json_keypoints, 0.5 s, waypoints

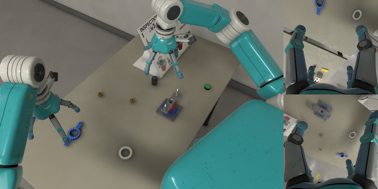R 417 -63 361, 0 0 -100, -1 100 0, 123, tips 0 -69 124, 92 0 112, 0 68 124, -92 0 112. L 441 336 342, 0 0 -100, 0 -100 0, 126, tips 0 73 123, 73 0 123, 0 -73 123, -73 0 123. Camera 17 344 897, 49 -39 -78, -62 -78 0
{"right": {"points": [417.1, -63.4, 480.6, 417.2, -135.1, 360.6, 416.4, 8.4, 360.6], "thumb": [0.0, -68.5, 123.6], "index": [92.4, 0.0, 111.9], "middle": [0.0, 68.4, 123.7], "ring": [-92.4, 0.0, 111.9]}, "left": {"points": [441.1, 336.5, 461.9, 440.8, 263.4, 341.9, 440.8, 409.5, 341.8], "thumb": [0.0, 72.7, 123.1], "index": [72.8, 0.0, 123.1], "middle": [0.0, -72.8, 123.1], "ring": [-72.8, 0.0, 123.1]}}

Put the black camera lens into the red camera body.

{"right": {"points": [447.0, -96.0, 440.6, 451.2, -150.1, 320.7, 441.9, -42.1, 320.6], "thumb": [0.0, -52.9, 123.4], "index": [95.9, 0.0, 108.4], "middle": [0.0, 46.8, 123.5], "ring": [-95.9, 0.0, 108.4]}, "left": {"points": [440.8, 336.1, 462.2, 440.7, 263.0, 342.2, 440.7, 409.1, 342.2]}}
